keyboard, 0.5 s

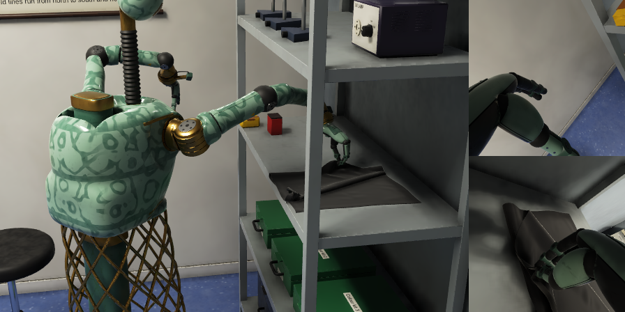R 301 627 1668, 2 100 0, 67 -2 -74, 0, tips 13 39 102, 19 46 105, 6 45 104. L -212 547 2022, 0 100 0, -2 0 -100, 81, tips 13 10 103, 18 -89 104, 3 -89 105. Camera 665, 0 34 94, 100 1 0

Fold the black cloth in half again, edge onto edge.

R> d42 r37 s53 k1 q7 l6 L> s1
